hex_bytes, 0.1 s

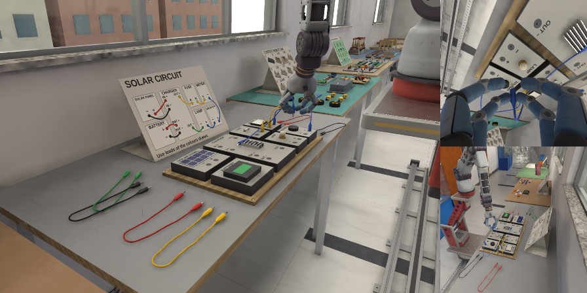R 257 302 1080, -5 92 38, -100 -3 -7, 22, tips 18 -20 131, 18 18 128, -18 10 145, -18 -12 145. Base. Camera 451, 0 37 93, 100 1 0

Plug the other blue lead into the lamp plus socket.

8597C685F82480A84CD30800800800800800800800800800800800800800800800
